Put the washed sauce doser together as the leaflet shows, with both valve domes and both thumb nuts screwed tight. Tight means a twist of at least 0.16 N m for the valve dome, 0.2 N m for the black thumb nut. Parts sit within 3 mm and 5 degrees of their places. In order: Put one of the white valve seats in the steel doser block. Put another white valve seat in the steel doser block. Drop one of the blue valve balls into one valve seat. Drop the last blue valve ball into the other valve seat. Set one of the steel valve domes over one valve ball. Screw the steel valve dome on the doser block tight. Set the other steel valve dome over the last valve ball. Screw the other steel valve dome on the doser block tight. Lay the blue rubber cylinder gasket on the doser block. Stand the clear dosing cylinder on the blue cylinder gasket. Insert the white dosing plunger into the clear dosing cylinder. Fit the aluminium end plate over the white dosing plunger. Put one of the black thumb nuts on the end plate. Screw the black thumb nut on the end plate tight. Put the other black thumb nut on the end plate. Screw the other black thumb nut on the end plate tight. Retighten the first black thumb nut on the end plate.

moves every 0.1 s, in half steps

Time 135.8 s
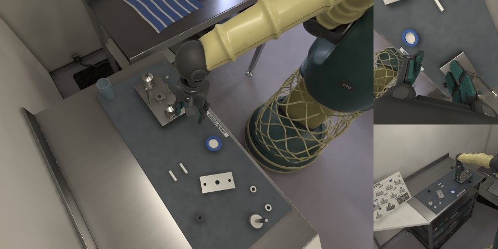C565 R505652333500600500406500533063e608541364

R534506476500464500503
R534504474500462500500
R532504474500462500505
R533506476500464498500
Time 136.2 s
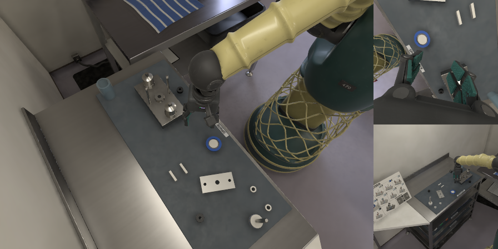C565 R512653328500600500400500505068e611539366

R534506476500464498500
R534504474500464500500
R534504474498464500500
R534510474500464500500
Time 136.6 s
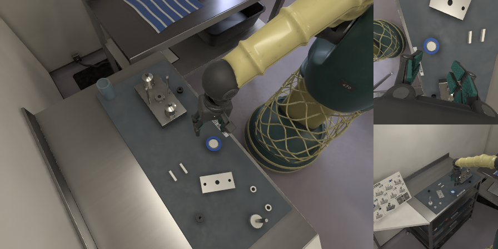C565 R520654322500600500402500478068e613536369

R533516478500464500503
R529530481500464500500
R524546484500466498500
R512566490500472498500
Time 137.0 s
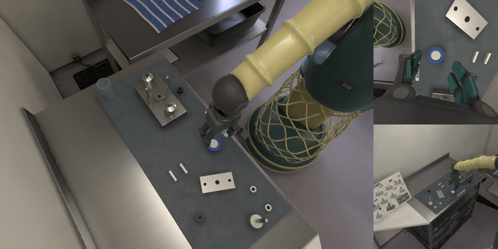C565 R525662318500600500411500454071e611536370

R504578497500480500500
R502574500500484500500
R502562500498488500500
R502544500498492500500
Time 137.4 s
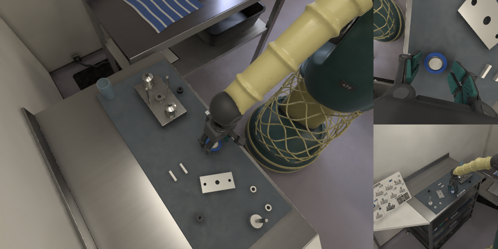C565 R525676318500600500417500445071e603540367

R500526500500494500500
R500510500
hold
hold
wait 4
